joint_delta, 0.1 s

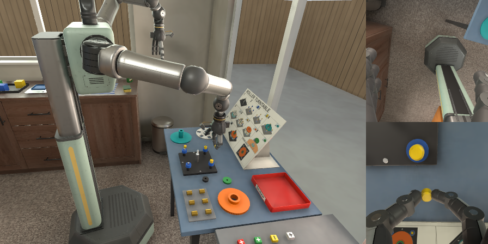R joints 83 37 -105 77 -70 -2 47, 584 -267 60, 0 -1 -100, 11 99 -1, 11, tips 0 -16 145, 23 98 133, 0 13 146, -23 98 133. L joints 152 48 -129 123 -79 38 -115, 421 270 415, 0 0 -100, 0 -100 0, 126, tips 0 76 145, 23 -74 147, 0 -74 147, -23 -74 147. Torso joints 803. Base. Camera 91 -1064 696, 31 82 -48, 94 -34 4

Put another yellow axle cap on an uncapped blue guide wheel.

R540582485634485495465489t500507498i500494505m500490497r500494505 L502498501497498503498500 T497 B500500500
